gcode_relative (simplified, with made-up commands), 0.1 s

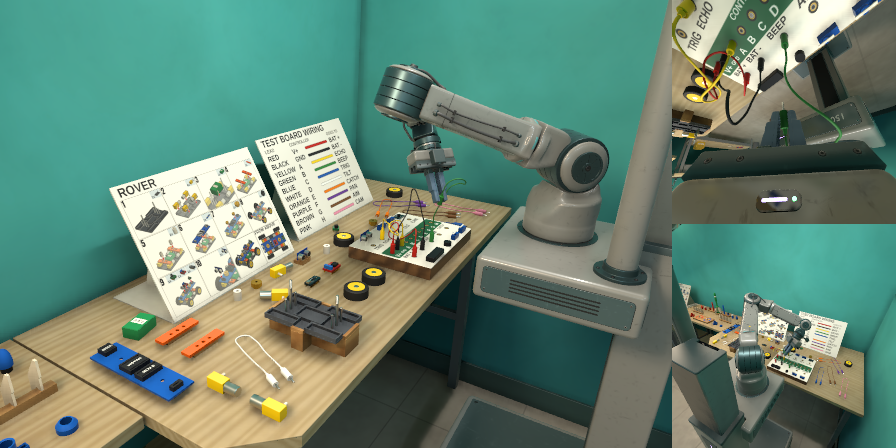R 349 -44 174, -45 35 -82, -63 -78 1, 11. Base. Camera -73 1168 609, 47 -80 -38, -85 -52 2

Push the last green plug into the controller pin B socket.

G91 G1 X5.7 Y-4.2 Z-1.7 A0.8 B0.9 C-3.9 S0.5
